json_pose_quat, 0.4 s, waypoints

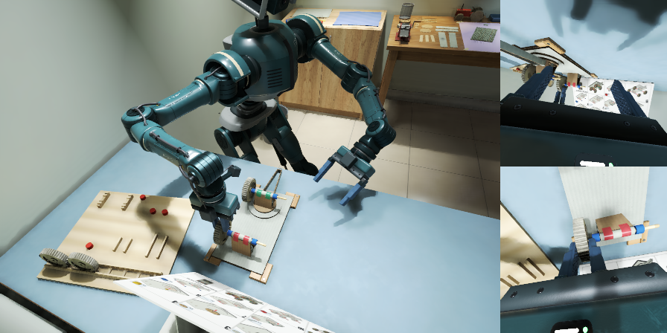R 353 -548 95, 0 0 -100, 94 35 0, 18. L 497 -250 83, -20 -76 -62, 97 -26 0, 100. Base. Camera 744 -764 712, -54 48 -69, 71 69 -9
{"right": {"position": [0.353, -0.548, 0.095], "rotation": [0.000, 0.568, 0.823, 0.001], "gripper": 0.018}, "left": {"position": [0.497, -0.250, 0.083], "rotation": [0.265, 0.716, 0.547, -0.345], "gripper": 0.100}, "base": [0.000, 0.000, 0.000]}

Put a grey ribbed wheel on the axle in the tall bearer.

{"right": {"position": [0.362, -0.545, 0.095], "gripper": 0.010}}
